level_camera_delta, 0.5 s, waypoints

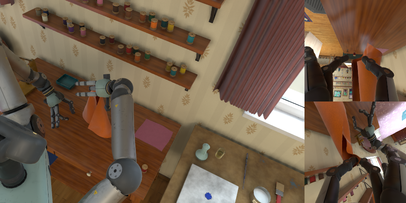R -141 789 799, -56 61 56, -81 -27 -51, 0, tips 0 -6 145, 23 78 145, 0 6 149, -23 78 145. L -284 1048 838, 63 72 -29, 43 -2 90, 32, tips 0 26 145, 23 -101 131, 0 -24 146, -23 -101 131. Camera 2016, 11 72 69, 99 -15 0

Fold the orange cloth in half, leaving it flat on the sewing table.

R500500500t500512495i500500500m500479489r500500500 L528480485499517499503t500501501i500497497m500498500r500498498
